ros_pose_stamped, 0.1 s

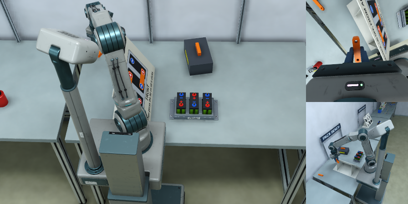R 438 184 332, 0 0 -100, -41 -91 -1, 20. Base. Camera -894 -258 1660, 61 10 -79, 10 -99 -5
pose: {position: {x: 0.4384, y: 0.1838, z: 0.3322}, orientation: {x: -0.978, y: 0.210, z: -0.001, w: 0.002}}
gripper: {position: 0.0197}
base: {forward: 0.0000, left: 0.0000, turn_left: 0.000}

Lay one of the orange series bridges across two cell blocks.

pose: {position: {x: 0.4209, y: 0.1351, z: 0.3411}, orientation: {x: -0.963, y: 0.269, z: 0.001, w: -0.001}}
gripper: {position: 0.0117}
